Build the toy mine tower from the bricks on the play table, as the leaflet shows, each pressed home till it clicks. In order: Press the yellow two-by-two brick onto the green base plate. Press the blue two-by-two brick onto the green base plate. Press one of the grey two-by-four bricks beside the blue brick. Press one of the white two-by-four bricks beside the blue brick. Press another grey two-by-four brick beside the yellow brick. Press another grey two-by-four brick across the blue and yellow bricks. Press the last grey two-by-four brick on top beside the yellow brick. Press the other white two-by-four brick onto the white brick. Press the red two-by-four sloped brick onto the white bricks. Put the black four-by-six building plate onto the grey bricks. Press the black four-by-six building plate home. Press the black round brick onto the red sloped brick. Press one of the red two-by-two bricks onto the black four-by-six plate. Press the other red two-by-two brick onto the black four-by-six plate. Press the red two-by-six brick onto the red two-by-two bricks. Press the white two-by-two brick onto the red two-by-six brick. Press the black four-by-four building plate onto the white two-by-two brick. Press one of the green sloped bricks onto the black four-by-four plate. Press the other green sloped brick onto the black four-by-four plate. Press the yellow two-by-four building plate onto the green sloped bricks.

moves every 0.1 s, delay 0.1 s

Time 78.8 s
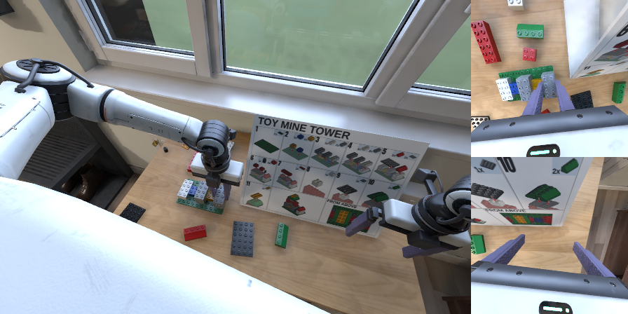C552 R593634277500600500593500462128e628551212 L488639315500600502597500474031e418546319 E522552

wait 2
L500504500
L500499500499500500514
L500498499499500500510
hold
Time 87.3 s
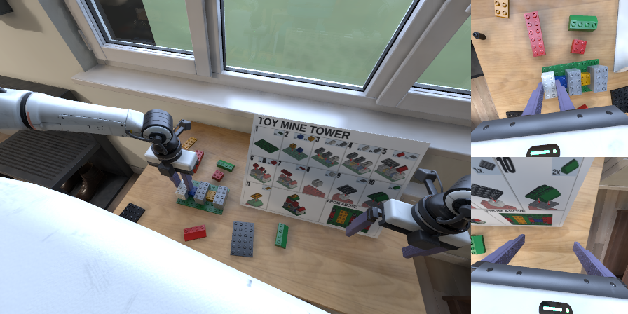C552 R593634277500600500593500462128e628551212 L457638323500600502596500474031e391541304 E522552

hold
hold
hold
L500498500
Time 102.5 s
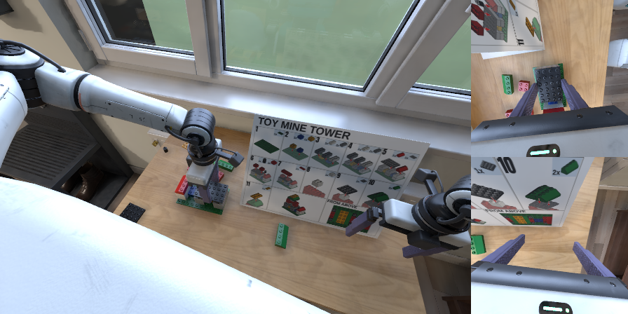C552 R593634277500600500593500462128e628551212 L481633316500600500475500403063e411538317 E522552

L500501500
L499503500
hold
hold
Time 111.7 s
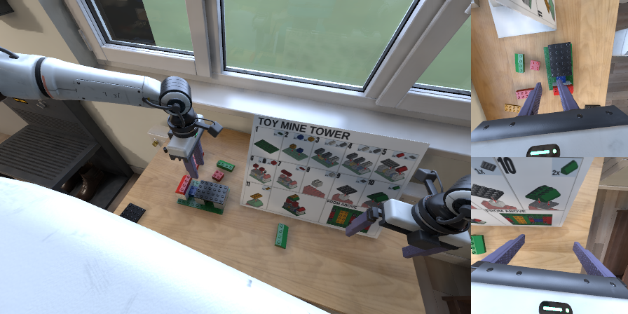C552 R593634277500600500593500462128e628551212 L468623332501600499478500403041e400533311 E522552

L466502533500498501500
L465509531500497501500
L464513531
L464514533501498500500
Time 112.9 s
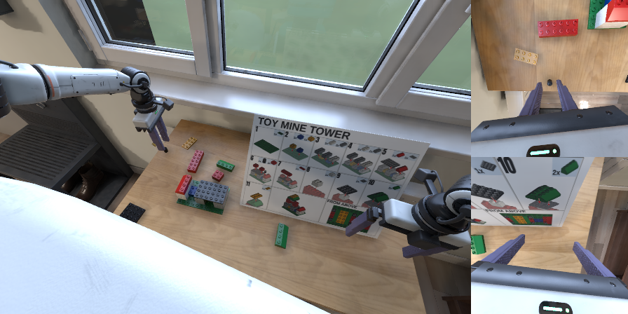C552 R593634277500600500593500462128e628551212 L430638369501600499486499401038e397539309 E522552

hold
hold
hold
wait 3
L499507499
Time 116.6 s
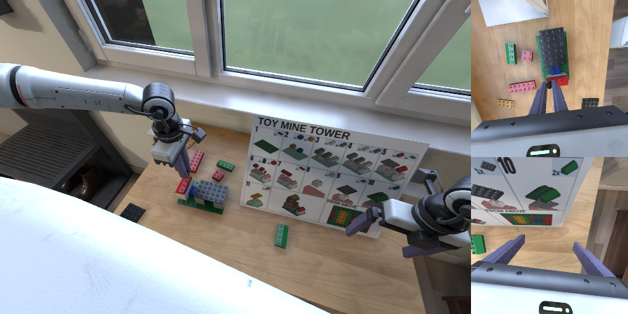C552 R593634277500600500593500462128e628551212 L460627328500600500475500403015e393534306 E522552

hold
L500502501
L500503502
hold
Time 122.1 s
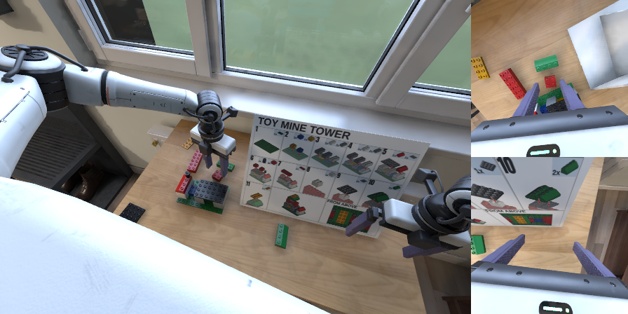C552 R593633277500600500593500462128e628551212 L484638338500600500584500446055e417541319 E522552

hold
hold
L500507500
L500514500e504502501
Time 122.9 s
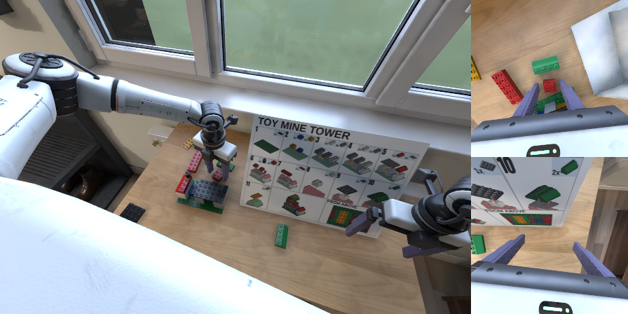C552 R593634277500600500593500462128e628551212 L484645338500600500585500447055e419544319 E522552

hold
L500500499500500499465
hold
hold
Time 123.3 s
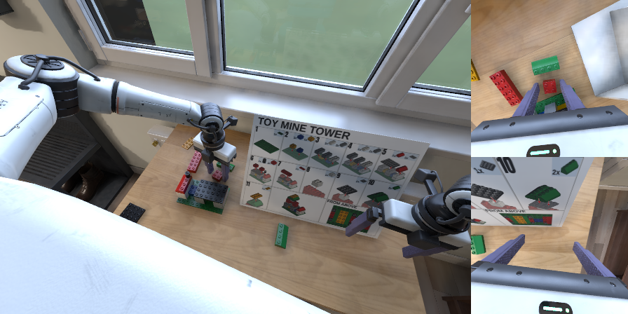C552 R593634277500600500593500462128e628551212 L484645338501600500585500447055e419544319 E522552

hold
hold
hold
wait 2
L499482499500499500500
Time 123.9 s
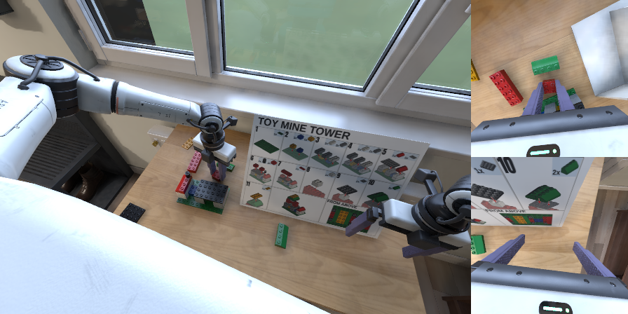C552 R593634277500600500593500462128e628551212 L484645338501600500585499447031e419544319 E522552

L498464496500498500500
L493459488500495501500
L487465480500490501500
L482481472500487500500
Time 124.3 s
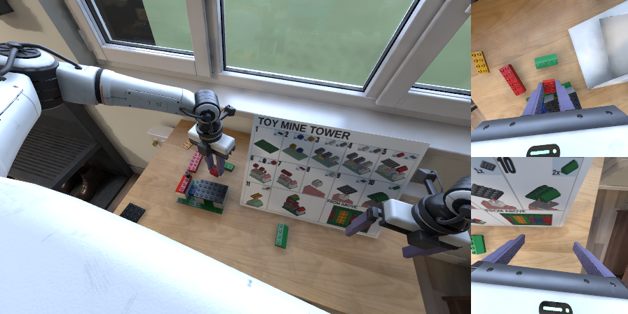C552 R593634277500600500593500462128e628551212 L482633336501600501587500451031e414539318 E522552

L479497467499486500500
L482504470499487501500
L488505478499490501500e488499494
L494506487499495500500
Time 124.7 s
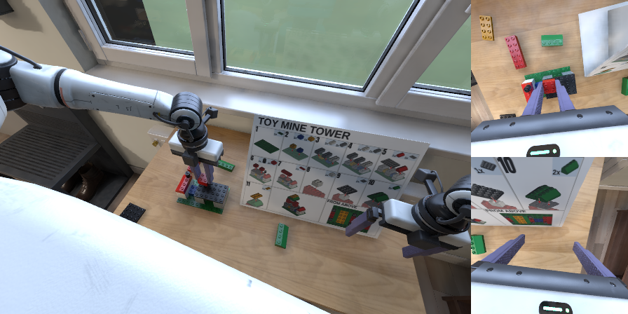C552 R593634277500600500593500462128e628551212 L474629323501600502595500469031e404537313 E522552

L498507494500498500500
hold
hold
hold
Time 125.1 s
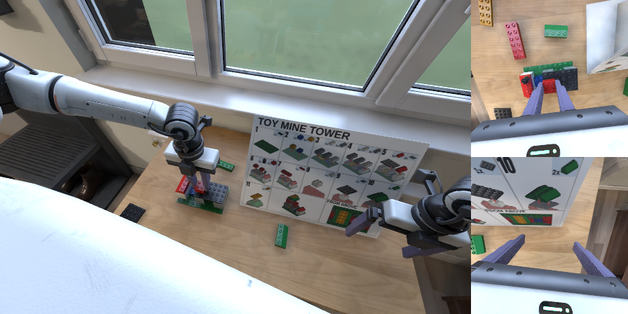C552 R593634277500600500593500462128e628551212 L473631319500600501597500474031e402538312 E522552

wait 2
L500501501500501500500
L500501502
L500501501499501500500
hold
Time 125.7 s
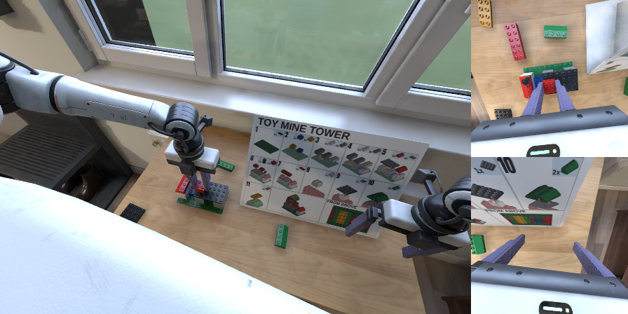C552 R593634277500600500593500462128e628551212 L473631320500600501596500473031e402538313 E522552

L500500500
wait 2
L499501500
L499502500
L500503501
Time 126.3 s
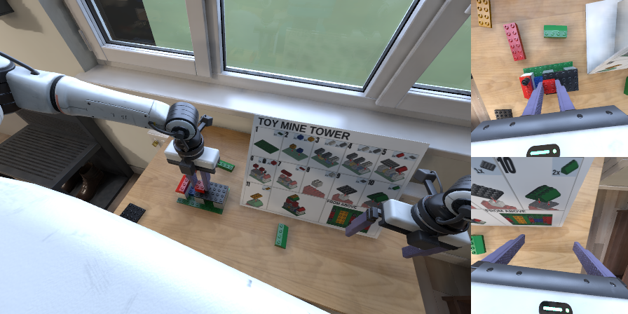C552 R593634277500600500593500462128e628551212 L473632320500600501596500473031e402538313 E522552

L500505501
L500507500
L499508500
L499507500
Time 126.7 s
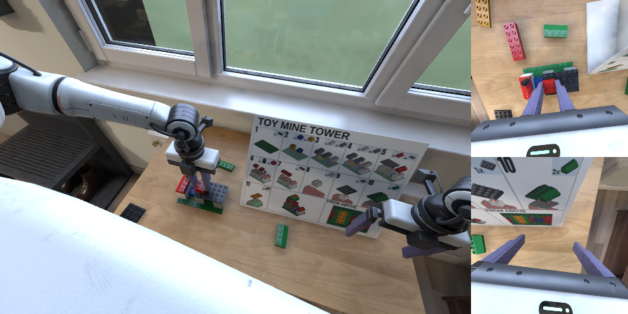C552 R593634277500600500593500462128e628551212 L473633320500600501596500473031e403539313 E522552

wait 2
L500504500
L500501500500500500515
L500501500500500500510
hold
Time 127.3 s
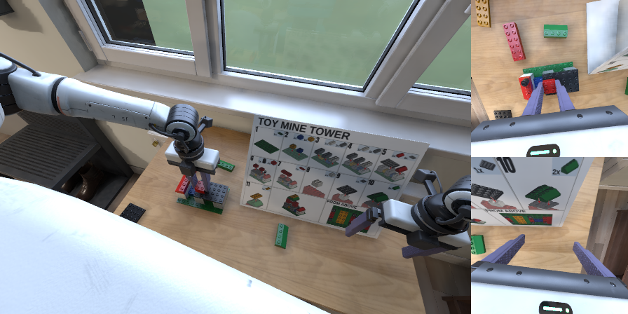C552 R593634277500600500593500462128e628551212 L473633320500600501596500473031e402539313 E522552

hold
hold
hold
R501499500500501500500 L500497500
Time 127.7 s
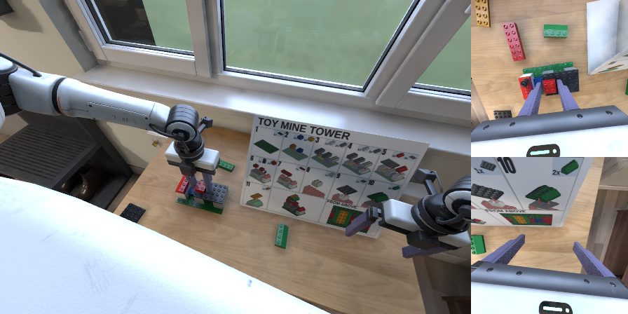C552 R593634277500600500593500462128e628551212 L472633320500600501596500473041e403539313 E522552

R503497499500505500500 L500482500
R506494499500510500460 L500467501
R510489497500519500460 L496473499500504500500
R514486495500526500460 L489488496500509500540
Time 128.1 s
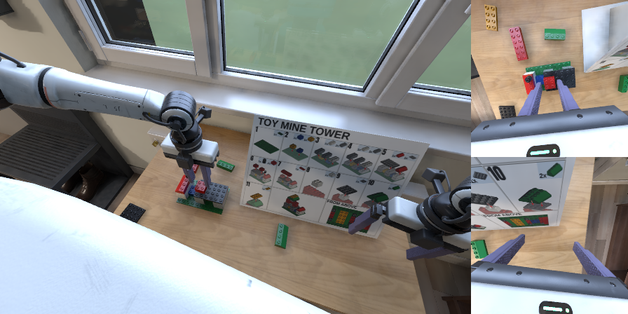C552 R595632277500600500587500451128e628551211 L472624320501600501596500472041e401536312 E522552

R515484494500529500500 L479498493500517500540
R516483494499530500500 L470502491500525501540
R517482494499530500500 L465504490500529501540
R518482494500530500500 L464504490500529500540
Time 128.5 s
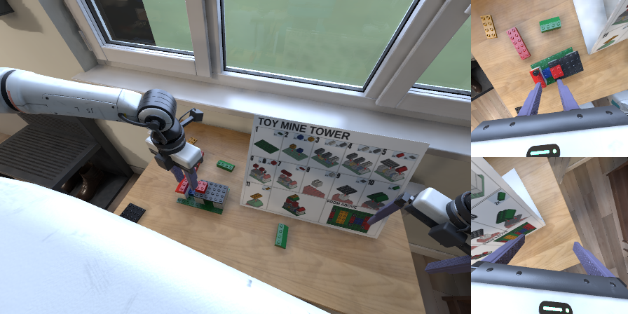C552 R602624275500600500557500418124e629548205 L462623317500600501583500444053e392535306 E522552

R517482494500530500460 L464505489500529500522
R516482493500529500462 L464505488500530500500
R515483494500530500500 L465506489499530501500
R515484494499530500500 L465506490499530501500
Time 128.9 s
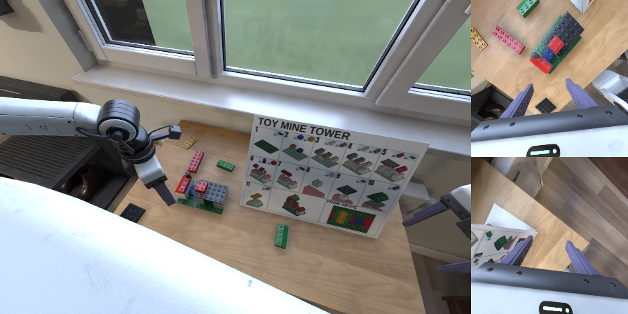C552 R610616272500600500514500401082e630544200 L446625312502600501550500413086e378536290 E522552

R516485494499530500500 L466505491500530501500
R517483494500530500500 L466504491500530500500e483502461
R517482494500530500500 L465504490500530500500e485503458
R516483495500530500500e500492492 L465505489500529501500e487503457
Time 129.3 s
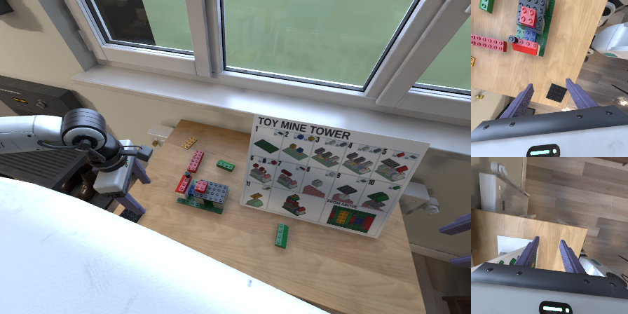C552 R617608269500600500467500406054e630541195 L430626308502600500506500400086e369535274 E522552

R516483496500530499500 L467505489500527501500
R516484496500530500500 L471506490500524500500
R516484495500530500500 L479506492500517501500
R516483493499530500500 L489504496500510501500
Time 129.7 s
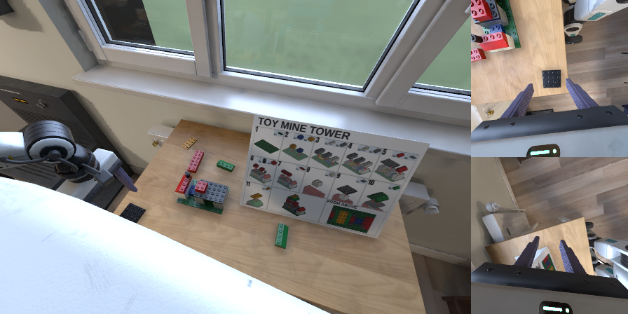C552 R624601267499600500428500431054e630539192 L417629303501600500468500405086e365536256 E522552

R516482494500530500500 L496502499500505500500
R516482494500530500500
R515483493500530500500
R515483493500530500500
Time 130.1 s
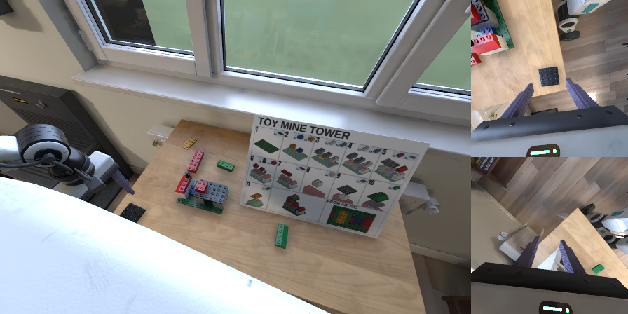C552 R631593264499600500404499471054e630537189 L415630302501600500461501408086e364536253 E522552

R515482494499530500500
R515483494499530499500
R515484494500529499500
R516483493500530500500
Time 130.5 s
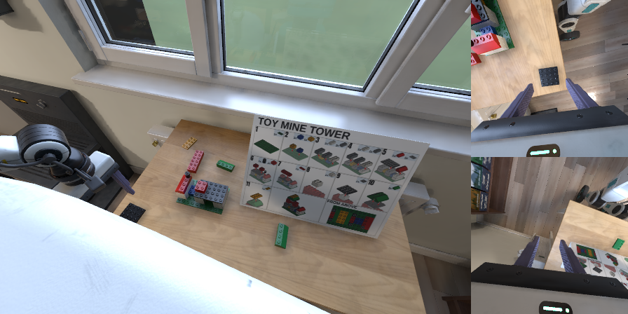C552 R638585260500600500402500517054e630536188 L415630302501600500462500408086e364536253 E522552

R517483493500530500500
R518483494500530500500
R518482495500530500500
R517482495499529499500
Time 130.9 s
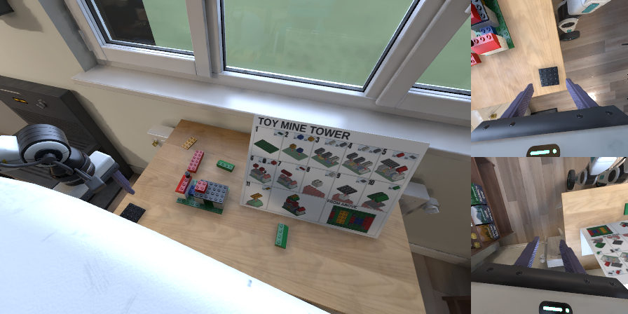C552 R646577257499600501420499560054e630534188 L415630302501600500462500408086e364536253 E522552

R515483496499527499500
R512486496500524500500
R509490497500517500500e500495501 Le499500500
R506494498500510499500
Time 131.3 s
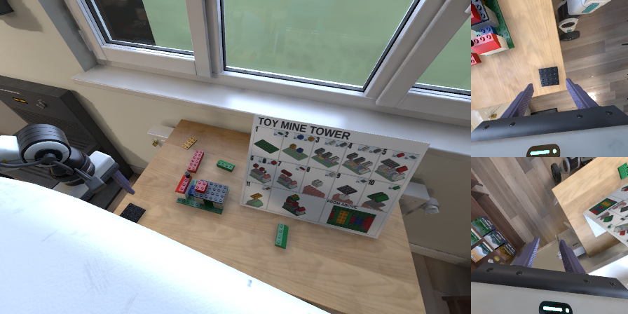C552 R652570255499600501450499586054e630533190 L415630302501600500462500408086e364536253 E522552

R503498500500505499500
R501500500
hold
hold
B499500503
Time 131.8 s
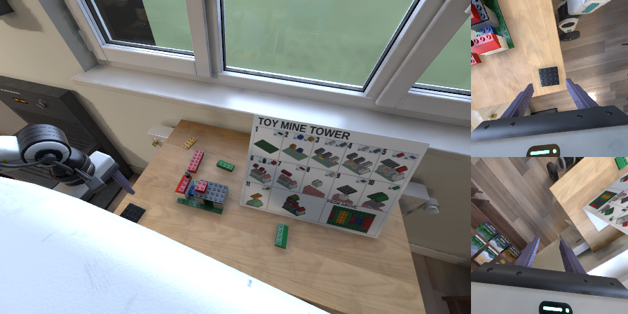C552 R653569255500600500456500590054e630532190 L415630302501600500462500408086e364536253 E522552

B499500510
B499500521
B499500532
R499500501 L499500500 B498500542
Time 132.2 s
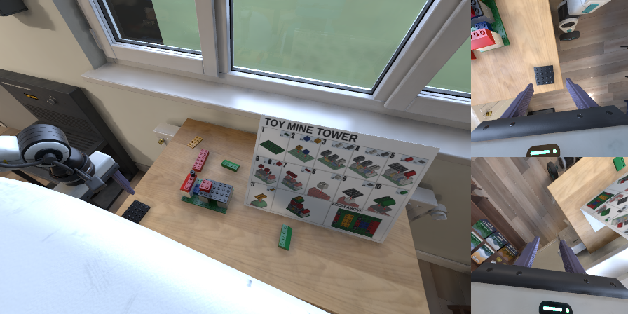C552 R653569255500600501455500589054e630532189 L415630302501600500462500408086e365536255 E522552

R499500501 L499500499 B498500551
B498500559
R500500501 B498500565
B497500570
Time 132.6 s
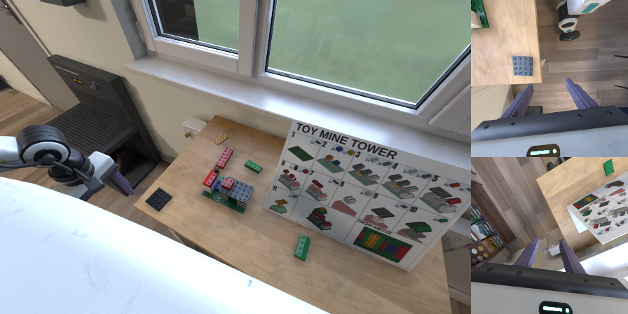C552 R653570255500600500455500589054e630532187 L415630302501600500462501408086e365536256 E522552

B497500574
L499500499 B497499577
R500500501 B497499577
B497500575
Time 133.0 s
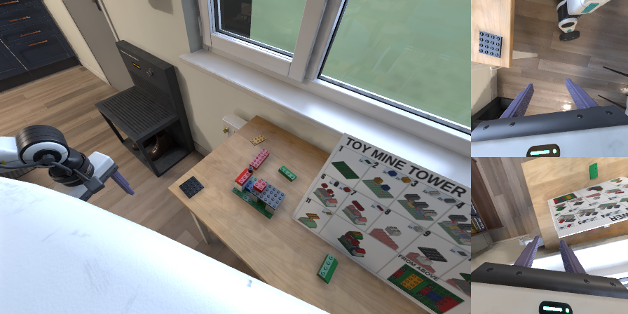C552 R653569256500600500455500589054e629532187 L415630302501600500462501408086e366536256 E522552

B497500572
B497500568
B498500562
R500500499 B498500555
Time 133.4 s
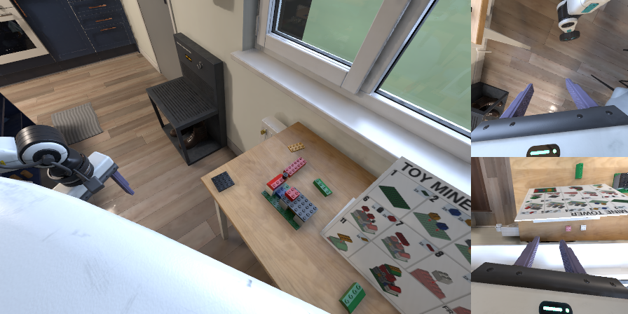C552 R653569256500600500455500589054e630532188 L415630302501600500462501408086e365536255 E522552

L501500501 B498500547
R501500499 B499500538
R501500499 B499500527
B499500516
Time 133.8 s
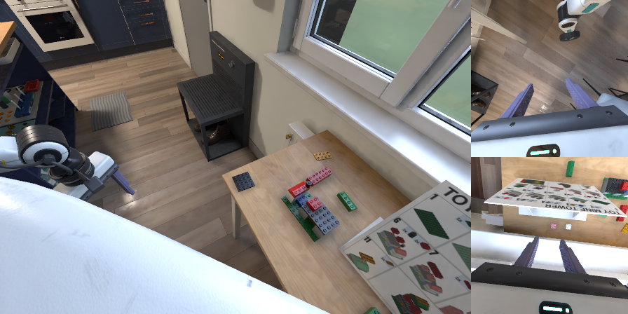C552 R653569255500600500455500589054e630532189 L415630302501600500462501408086e365536254 E522552

R500500498 L501500501
hold
L500500500
hold
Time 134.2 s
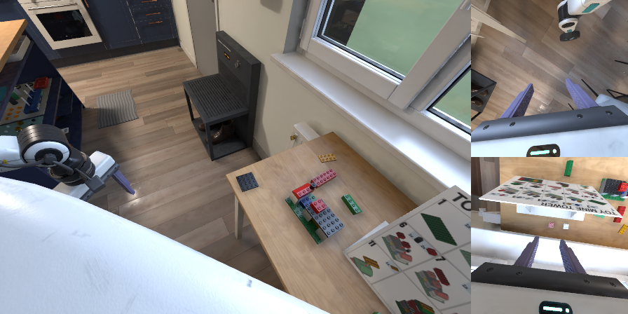C552 R653569255500600500455500589054e630532190 L415630302501600500462501408086e364536253 E522552

hold
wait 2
Re500494498 Le499500500
hold
Re499492496 Le499500500
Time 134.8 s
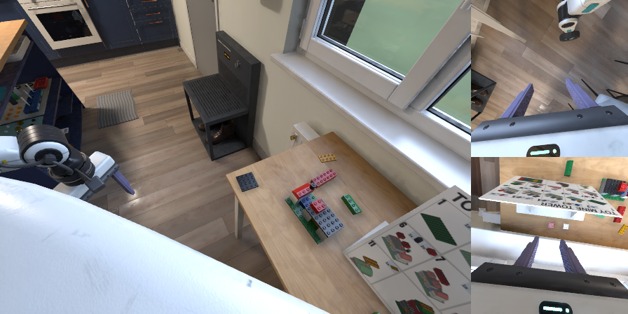C552 R653570255500600500455500589054e630532190 L415630302501600500462500408086e364536253 E522552

hold
Re498492497
Re498490496
hold
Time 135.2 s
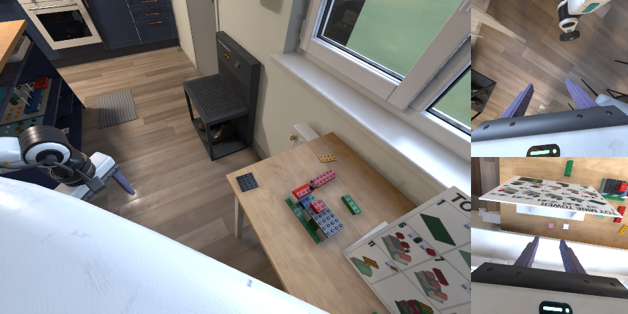C552 R653570255500600500455500589054e630529189 L415631302501600500462500408086e364536253 E522552

Re499493499
Re498490496
hold
Re499493499
